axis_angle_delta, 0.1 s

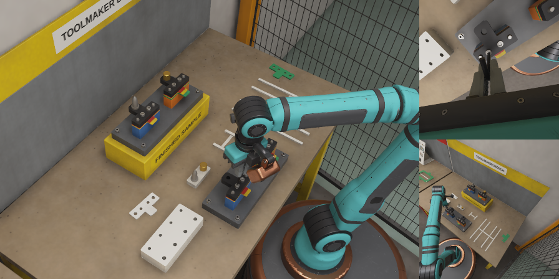R 352 195 173, 3 -1 -100, -51 -86 0, 6. Camera 147 1043 1292, 22 -62 -76, -91 -41 7

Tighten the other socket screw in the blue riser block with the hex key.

position: 0.1 0.0 -0.2; rotation: -0.02 0.09 1.00 0.5; gripper: 0.0
